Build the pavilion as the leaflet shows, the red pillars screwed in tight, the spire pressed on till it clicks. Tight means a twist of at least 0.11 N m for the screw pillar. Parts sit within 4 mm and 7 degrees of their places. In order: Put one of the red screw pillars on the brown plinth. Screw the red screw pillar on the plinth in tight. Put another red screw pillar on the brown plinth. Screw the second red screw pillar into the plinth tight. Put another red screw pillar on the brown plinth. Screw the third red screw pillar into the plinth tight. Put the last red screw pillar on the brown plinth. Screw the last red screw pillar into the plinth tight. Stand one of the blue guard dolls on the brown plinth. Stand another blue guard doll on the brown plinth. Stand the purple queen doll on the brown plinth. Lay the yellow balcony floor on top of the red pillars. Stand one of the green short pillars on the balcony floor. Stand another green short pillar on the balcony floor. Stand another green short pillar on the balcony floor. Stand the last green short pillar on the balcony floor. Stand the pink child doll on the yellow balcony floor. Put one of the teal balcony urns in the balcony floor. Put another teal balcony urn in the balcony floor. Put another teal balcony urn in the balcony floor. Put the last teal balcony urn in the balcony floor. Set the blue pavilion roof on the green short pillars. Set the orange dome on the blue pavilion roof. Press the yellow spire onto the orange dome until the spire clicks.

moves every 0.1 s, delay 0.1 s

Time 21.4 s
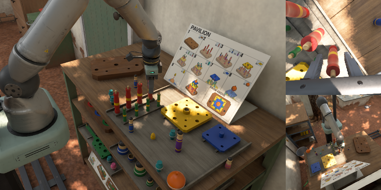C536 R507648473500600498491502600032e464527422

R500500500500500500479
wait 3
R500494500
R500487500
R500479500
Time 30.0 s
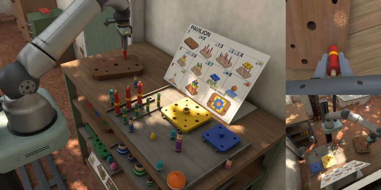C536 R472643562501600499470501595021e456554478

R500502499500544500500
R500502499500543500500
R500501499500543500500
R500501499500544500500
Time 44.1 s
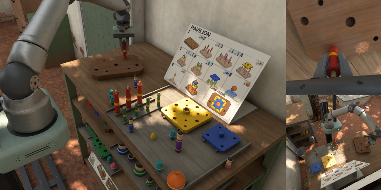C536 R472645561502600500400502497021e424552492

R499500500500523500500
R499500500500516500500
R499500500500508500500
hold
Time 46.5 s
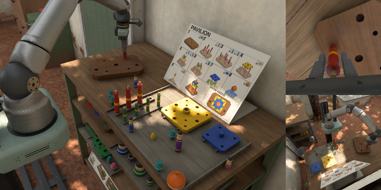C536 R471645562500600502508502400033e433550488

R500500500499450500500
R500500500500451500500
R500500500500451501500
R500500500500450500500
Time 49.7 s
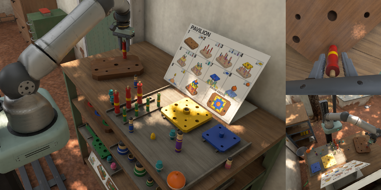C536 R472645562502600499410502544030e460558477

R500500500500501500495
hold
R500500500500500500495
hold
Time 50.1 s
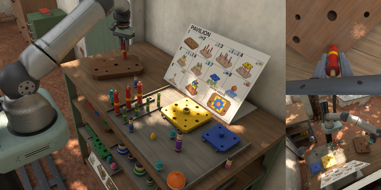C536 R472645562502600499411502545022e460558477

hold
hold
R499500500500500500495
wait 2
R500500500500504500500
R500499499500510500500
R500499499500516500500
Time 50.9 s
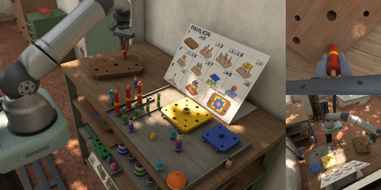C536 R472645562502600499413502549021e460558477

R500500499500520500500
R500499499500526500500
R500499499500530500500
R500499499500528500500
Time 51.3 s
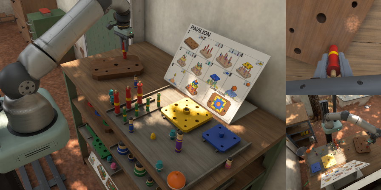C536 R472645562501600499435502576021e458557477

R500499499500523500500
R500499499500518500500
R500499499500513500500
hold
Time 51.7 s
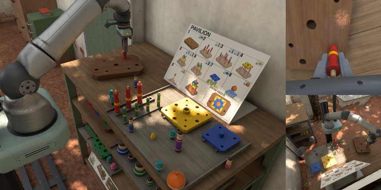C536 R472645562501600498462502592021e456556478

R500499499500502500500
hold
hold
R500499499500504500500
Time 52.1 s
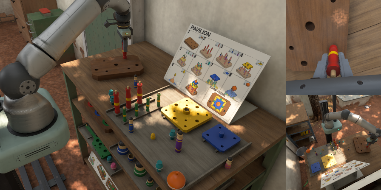C536 R472645562500600498466502594021e456555478

R500499499500509500500
R500499499500515500500e500499500
R500499499500520500500
R500499499500526500500
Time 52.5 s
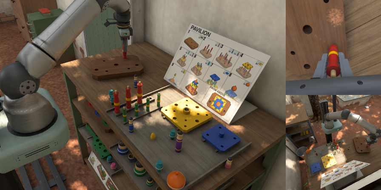C536 R472645562500600498483502598021e456555478

R500499499500530500500
R501499499500528500500
R501499499500523500500
R501499499500518500500
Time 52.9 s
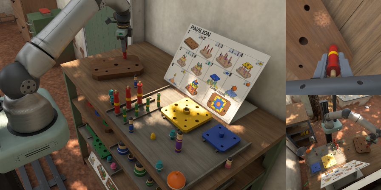C536 R472645562499600499524502597021e453554479

R500500500500512500500
R500500500500506500500
hold
hold
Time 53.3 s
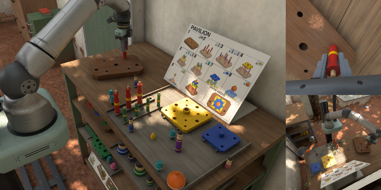C536 R472645562499600499538502592021e452553480

R500500500500505500500
R500500500500510500500
R500500499500515500500
R500500499500520500500
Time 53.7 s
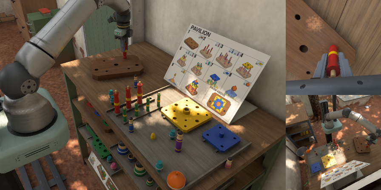C536 R472645562499600499548502588021e452553480

R500500499500526500500
R500500499500530500500
R500500499500528500500
R500500499500523500500
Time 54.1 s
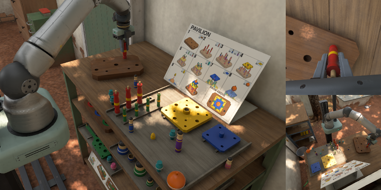C536 R472645561499600499578502562021e449552481

R500500499500518500500
R500499500500513500500
hold
hold
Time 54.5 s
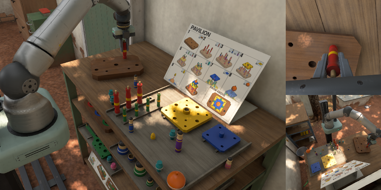C536 R472645561498600499591502542021e447551482

R500499499500500500500
hold
R500499500500501500500
R500499500500505500500
R500499500500510500500
R500499500500515500500
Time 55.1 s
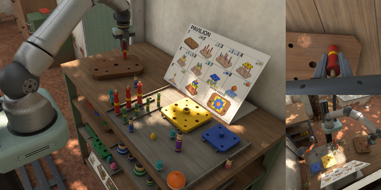C536 R472645561498600500592502538021e447551482

R500499500500520500500
R500499500500526500500
R500499500500530500500
R500500500500528500500
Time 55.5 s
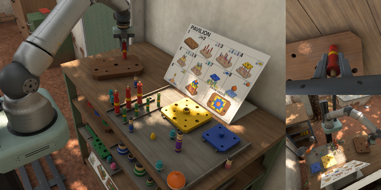C536 R472645561498600500600502509021e445551483

R500500500500523500500
R500500500500517500500
R500500500500512500500
R500500500500506500500
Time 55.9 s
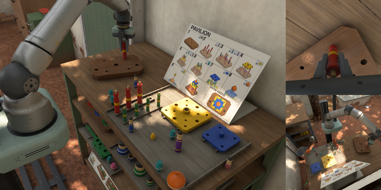C536 R472645561498600501596502473021e442551484

hold
hold
R500500500500505500500
R500500499500510500500
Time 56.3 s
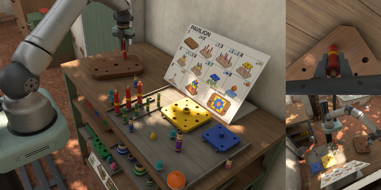C536 R471645561498600501595502468021e442551484

R500500499500515500500
R500500500500520500500
R499500500500526500500
R499499500500530500500
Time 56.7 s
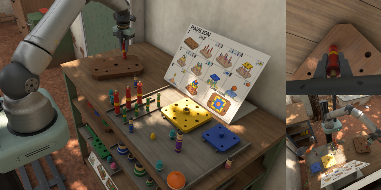C536 R471646561499600501585502448021e441550485

R499499500500528500500
R499500500500523500500
R499500500500517500500
R499500500500512500500
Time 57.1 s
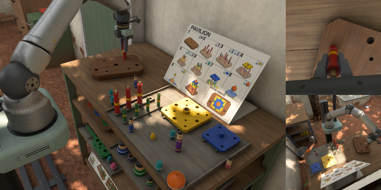C536 R471646561499600502557502418021e438550486

R499500500500507500500
hold
hold
R500500500500504500500
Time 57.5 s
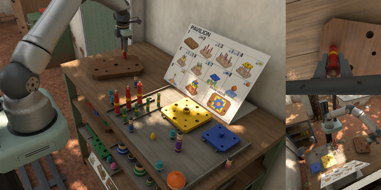C536 R471646561499600502547502412021e437550486

R500500500500509500500
R500500500500515500500
R500499500500520500500
R500499500500526500500
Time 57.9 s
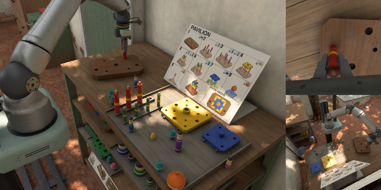C536 R471646562499600502534502406021e436550487

R500499500500530500500
R500499500500528500500
R500499500500523500500
R500499500500517500500
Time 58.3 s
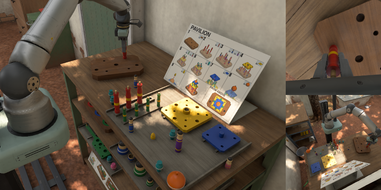C536 R471646562500600502494502400021e433550488

R500499500500512500500
R500499500500506500500
hold
hold
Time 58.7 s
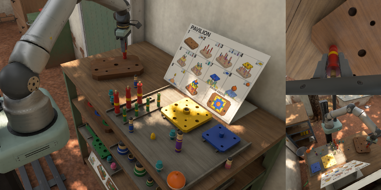C536 R471646562500600502475502403021e432551489

hold
hold
R500498499
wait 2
R500498500500505500500
R499498500500510500500
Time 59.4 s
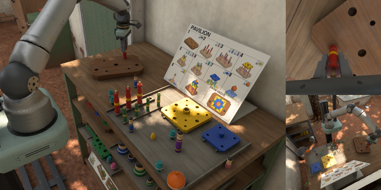C536 R471646562500600502475502403021e432550489

R500499500500515500500
R500499500500521500500
R500499499500526500500
R500499500500530500500
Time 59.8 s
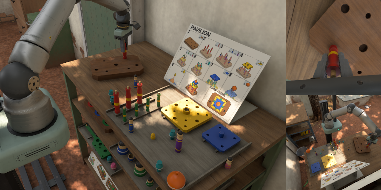C536 R471646562501600502453502411021e430551490

R500499500500528500500
R500499499500523500500
R500499499500517500500
R500499499500512500500
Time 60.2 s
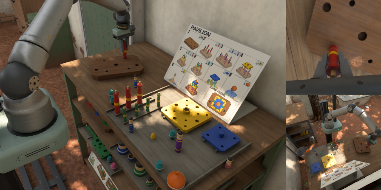C536 R471646562501600501422502437021e428552491

R500499499500506500500
R500499499500502500500
hold
hold
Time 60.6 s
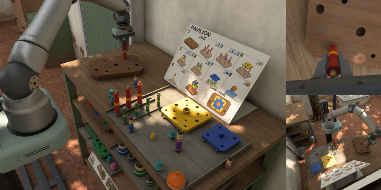C536 R471646562501600501415502447021e427552491

R500498499500504500500
R500498500500509500500
R500499500500515500500
R500499500500520500500
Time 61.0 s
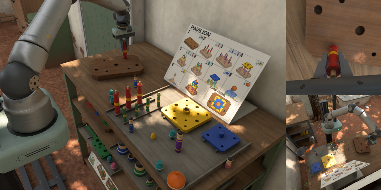C536 R471646562502600501412502453021e426552491

R500499500500526500500
R500499500500530500500
R500499500500528500500
R500499500500523500500
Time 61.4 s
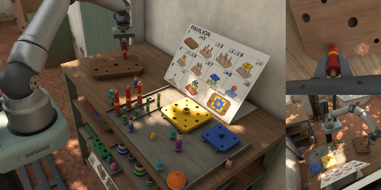C536 R472646562502600500401502489021e424553493

R500499500500517500500
R500499500500512500500
R500499500500506500500
hold
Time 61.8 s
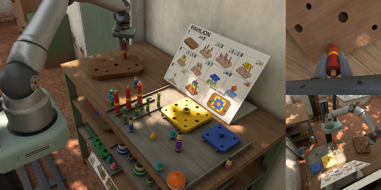C536 R472646562502600500401502517021e422554493

hold
R500499500500500500515
R500499500500500500512
hold
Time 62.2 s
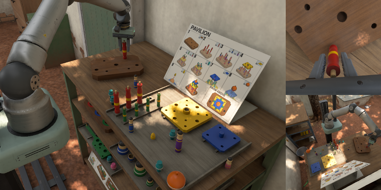C536 R472646562502600500402502518036e422554494

hold
R500500500500496500500
R500500500500490500500
R500500499500482500500
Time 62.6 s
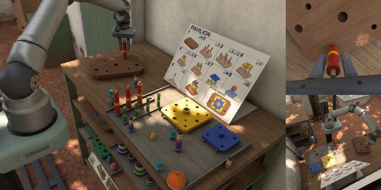C536 R472646562502600500401502514033e422554493

R500500499500474500500
R500500500500465500500
R501500500500457500500
R500500500500453500500
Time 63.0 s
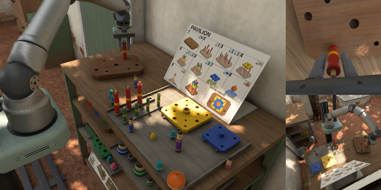C536 R472646562502600500405502469033e425553492

R500500500500451500500
R500500500500451500500
R500500500500451500500
R500500500500451500500
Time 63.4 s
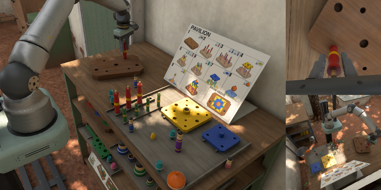C536 R472646562501600502451502413033e430551490

R499500500500451500500
R499500500500451500500
R500501500500451500500
R501501500499451500500
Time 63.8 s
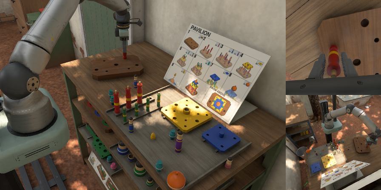C536 R471646562500600502524502403033e435550487

R500500500499451500500
R500500500500451500500
R500500500500451501500
R500500500500451501500
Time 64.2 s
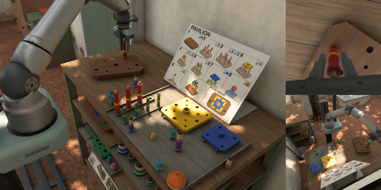C536 R472646562499600501584502445033e440551485

R500500500500451500500
R500499500500451500500
R500499500500452500500
R500499500500455500500
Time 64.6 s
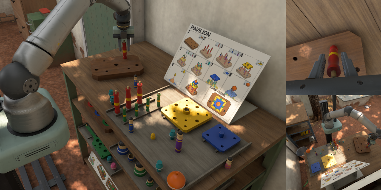C536 R472646562498600499599502517033e445552483

R499500500500461500500
R499500500500470500500
R500501499500478500500
R500501499500486500500
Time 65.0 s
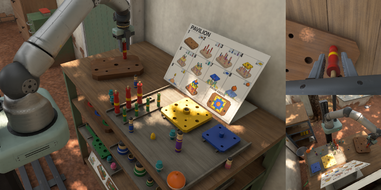C536 R472645562499600499576502565033e448552482

hold
hold
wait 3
R500501500
hold
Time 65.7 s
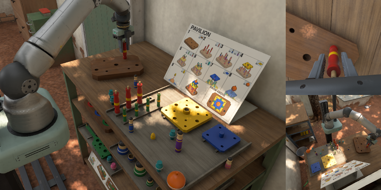C536 R472646562499600498570502571033e449553481

hold
hold
R500500500500500500495
hold
hold
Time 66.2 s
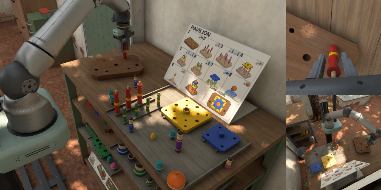C536 R472646562499600498571502571032e449553481

R500500500500500500495
hold
R500500500500500500495
hold
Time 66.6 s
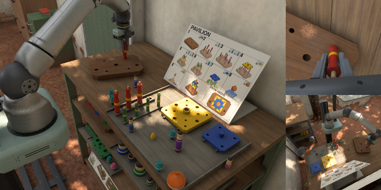C536 R472646562499600498571502571023e449553481

hold
hold
R500500500500500500495
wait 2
R500500500500504500500
R499500500500510500500
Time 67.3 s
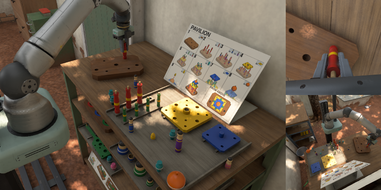C536 R472646562499600499571502570021e449553481

R500500500500516500500
R500500500500521500500
R500500500500523500500
R500500500500522500500
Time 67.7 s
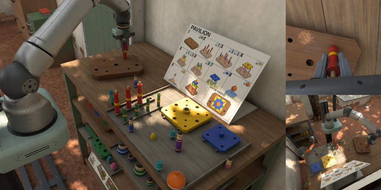C536 R472646562499600499587502549021e448552482

R500500500500518500500
R500500499500513500500
R500500499500507500500
hold
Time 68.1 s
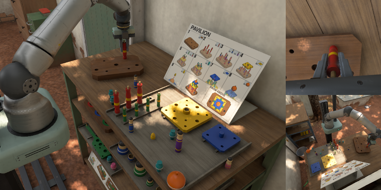C536 R472646562498600499596502527021e446552483

hold
R500500499500504500500
R500500499500510500500
R500500499500516500500
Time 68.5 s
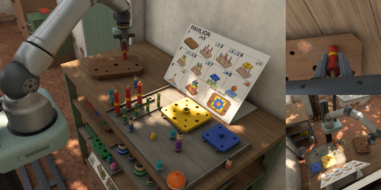C536 R472646562498600500598502522021e446552483

R499500499500521500500
R499500499500523500500
R499500499500522500500
R499500500500518500500
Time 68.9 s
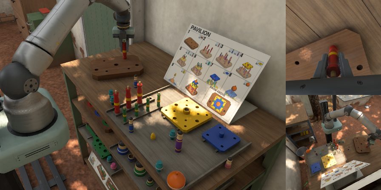C536 R472646561498600500600502491022e444551484

R499501500500513500500
R499501500500507500500
hold
R499501500500501500500
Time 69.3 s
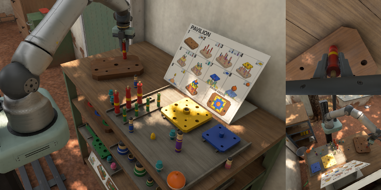C536 R472646561498600501597502475022e442551484

hold
hold
hold
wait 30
R499501500500504500500
